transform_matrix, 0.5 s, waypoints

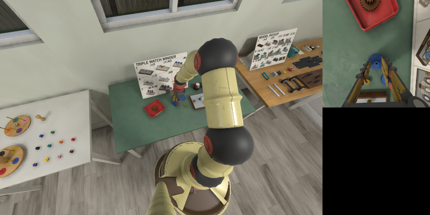R 539 14 31, 0 0 -100, 99 14 0, 36. Base. Camera 42 186 886, 47 -5 -88, -9 -100 0
matrix: -0.144 0.990 0.000 0.539 0.990 0.144 -0.004 0.014 -0.004 0.000 -1.000 0.031; gripper: 0.036
base: 0.000 0.000 0.000

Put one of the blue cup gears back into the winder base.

matrix: -0.144 0.990 0.001 0.539 0.990 0.144 -0.004 0.014 -0.004 0.000 -1.000 0.029; gripper: 0.009
